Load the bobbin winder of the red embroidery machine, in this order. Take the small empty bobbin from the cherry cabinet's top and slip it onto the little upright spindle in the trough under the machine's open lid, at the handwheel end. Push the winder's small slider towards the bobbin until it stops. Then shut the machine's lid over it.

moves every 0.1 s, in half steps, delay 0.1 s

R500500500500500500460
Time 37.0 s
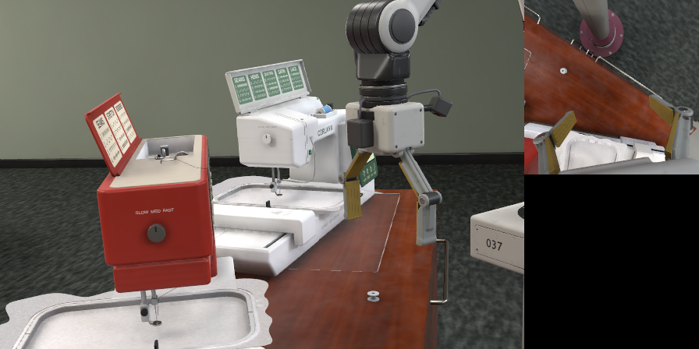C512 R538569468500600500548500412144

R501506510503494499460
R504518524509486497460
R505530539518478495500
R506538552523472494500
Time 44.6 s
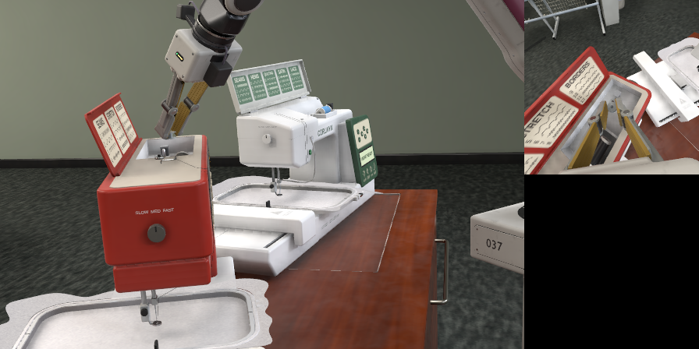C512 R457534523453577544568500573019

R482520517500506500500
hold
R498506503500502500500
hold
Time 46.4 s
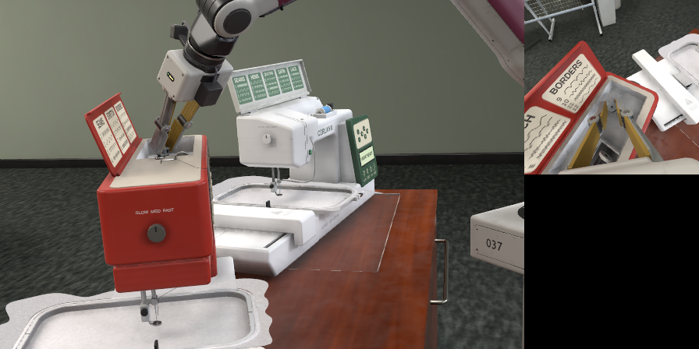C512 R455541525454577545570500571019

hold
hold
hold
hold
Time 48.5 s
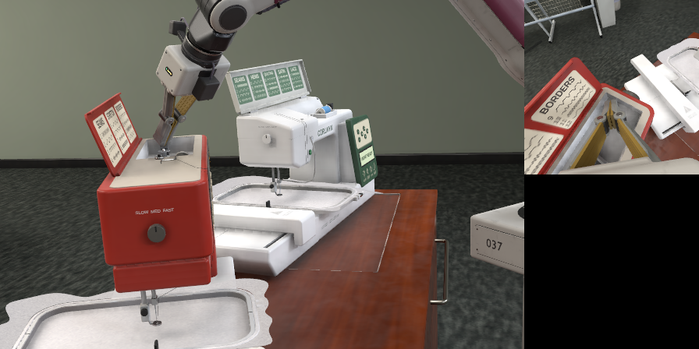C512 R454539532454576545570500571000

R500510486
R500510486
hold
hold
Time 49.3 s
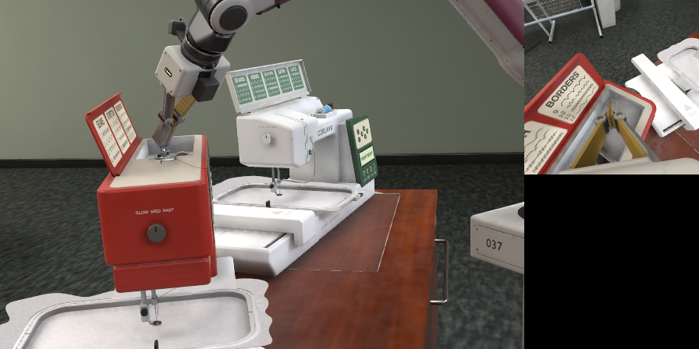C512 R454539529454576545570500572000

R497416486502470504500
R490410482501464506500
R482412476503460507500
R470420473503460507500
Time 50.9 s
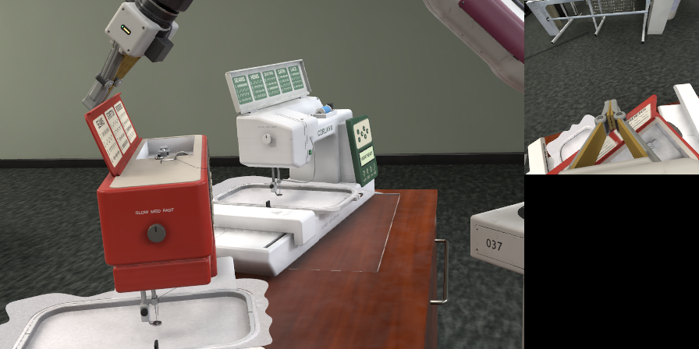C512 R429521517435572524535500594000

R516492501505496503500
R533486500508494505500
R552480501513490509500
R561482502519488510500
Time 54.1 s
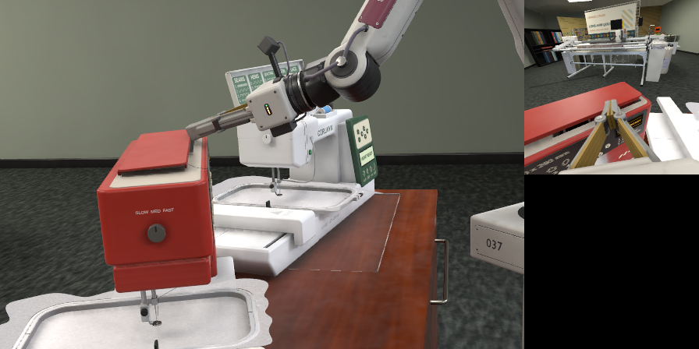C512 R470536519410530533530487594000

R492502502
hold
R492502502
hold
hold
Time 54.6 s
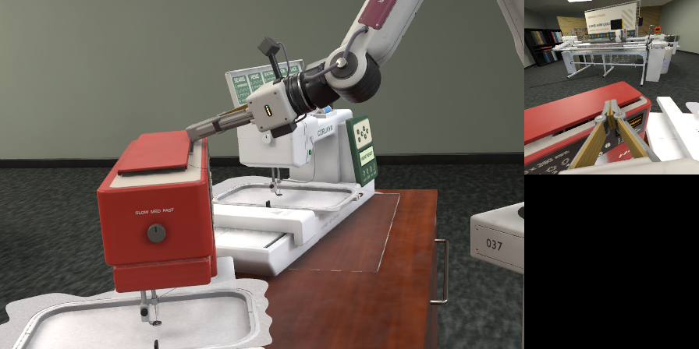C512 R470537519410530533530487594000

R493502503
hold
hold
R508496503
R524488504500500500540
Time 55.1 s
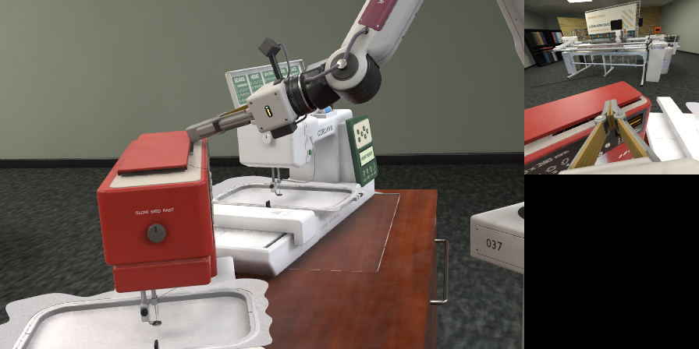C512 R470537519410529533530487594000

R551468507500500500540
R572448507500500500540
R584428507500502500540
R582416506500502500540
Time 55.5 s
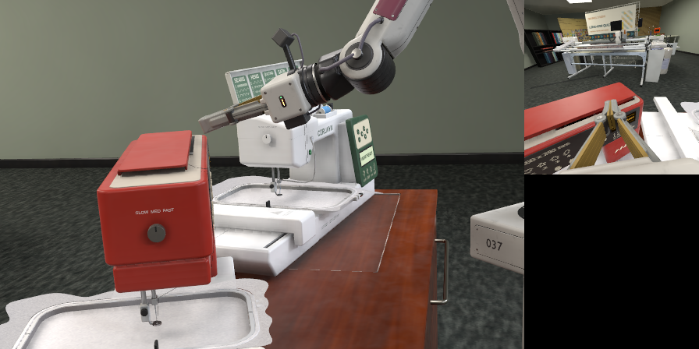C512 R479531520410529532530487595000

R569420504500500500540
R553432503500500500540
R532458502500500500540
R513478502500500500540
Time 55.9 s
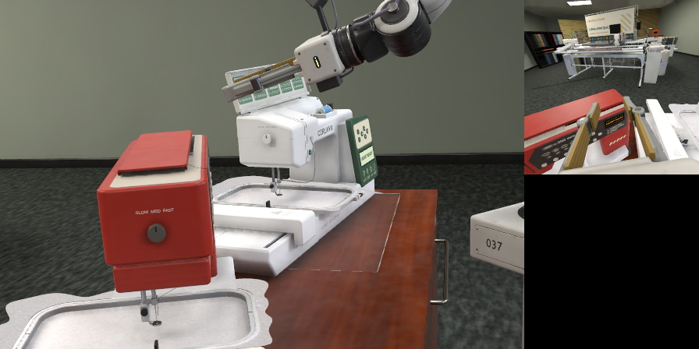C512 R491517521410529533530487594073

hold
hold
hold
hold
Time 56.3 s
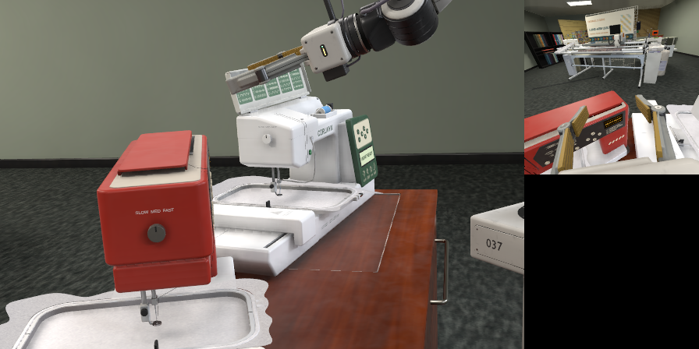C512 R492516521410529533530487595100

hold
hold
hold
hold
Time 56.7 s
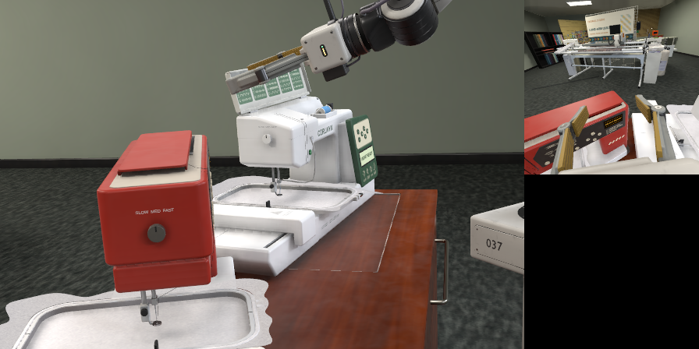C512 R492516521410529533530487595100

hold
hold
hold
hold
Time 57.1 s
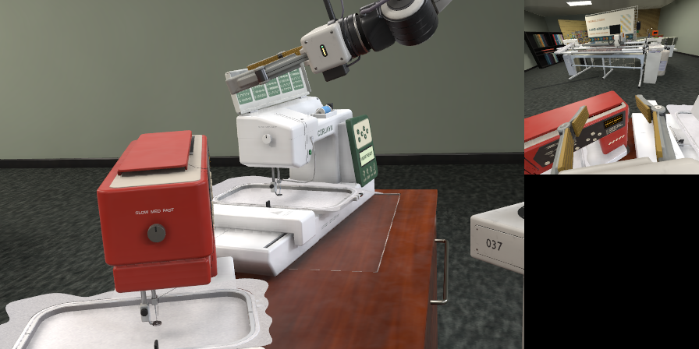C512 R492516521410529533530487595100

hold
hold
hold
hold
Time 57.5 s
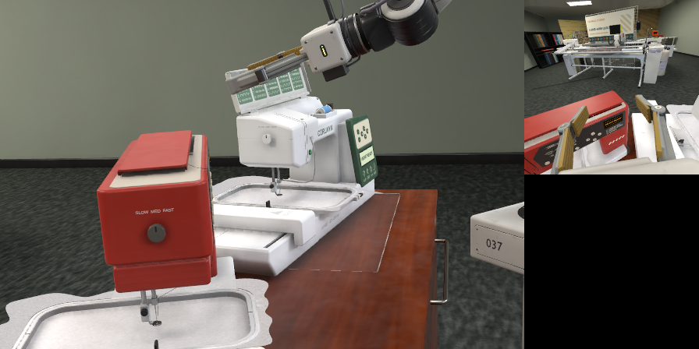C512 R492516521410529533530487595100

done
